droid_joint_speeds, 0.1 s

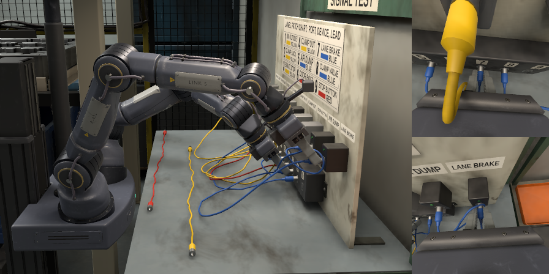R joints 10 25 -8 63 -2 49 -23, 642 -418 194, 63 1 -77, 1 -100 0, 13. L joints -21 68 41 60 -90 68 73, 640 -133 63, 64 1 -77, 1 -100 0, 13. Torso joints 380. Base. Camera 363 -1406 532, 4 96 -28, 100 -4 0

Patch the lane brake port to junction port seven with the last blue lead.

[0.00, 0.00, 0.00, 0.00, 0.00, 0.00, 0.00, 0.77, 0.03, -0.01, 0.02, 0.01, 0.03, 0.00, -0.01, 0.77, 0.000, 0.000, 0.000, 0.00]
